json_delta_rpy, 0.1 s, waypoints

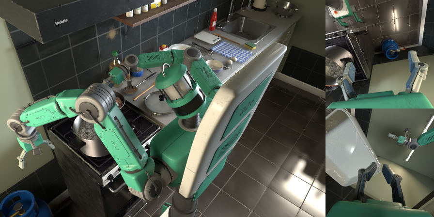R 556 49 365, 0 96 -30, -10 29 95, 15. L 467 477 294, 0 0 -100, 0 100 0, 116. Base. Camera -354 695 1215, 46 -59 -67, -76 -65 4

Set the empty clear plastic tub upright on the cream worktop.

{"right": {"position": {"x": -1.7, "y": -2.2, "z": -0.5}, "rotation": {"roll": -5.8, "pitch": 0.4, "yaw": 0.1}, "grip": 0.00}, "left": {"position": {"x": 0.2, "y": 0.4, "z": -0.2}, "rotation": {"roll": 0.0, "pitch": -0.1, "yaw": 0.0}}, "base": {"forward": 0.0, "left": -0.1, "turn_left": 0.0}}
